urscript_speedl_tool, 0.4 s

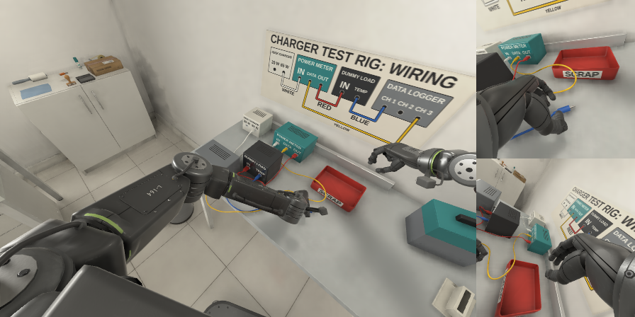R 408 418 360, -11 96 26, -28 -28 92, 16, tips 12 25 105, 20 53 105, 5 53 105, -8 34 55, -18 33 50. L 255 626 332, 46 89 -9, -17 -1 -98, 14, tips 14 -21 90, 14 -58 92, 5 -36 63, -8 -34 56, -18 -33 50. Base. Head 18 47. Camera 660, 0 73 68, 100 0 0

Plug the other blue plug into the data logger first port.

speedl(in_tool([0.002, 0.000, -0.001, 0.00, 0.00, 0.00]), a=5) # right
rq_move(205) # right
set_thumb([0.000, 0.000, 0.000]) # right
set_index([0.000, 0.000, 0.000]) # right
set_middle([0.000, 0.000, 0.000]) # right
set_ring([0.000, 0.000, 0.000]) # right
set_little([0.000, 0.000, 0.000]) # right
speedl(in_tool([-0.004, 0.003, 0.005, 0.00, 0.00, 0.00]), a=5) # left
rq_move(212) # left
set_thumb([0.000, 0.000, 0.000]) # left
set_index([0.000, 0.000, 0.000]) # left
set_middle([0.000, 0.000, 0.000]) # left
set_ring([0.000, 0.000, 0.000]) # left
set_little([0.000, 0.000, 0.000]) # left
set_base([0.000, 0.000, 0.000])
set_head([0.00, 0.00])
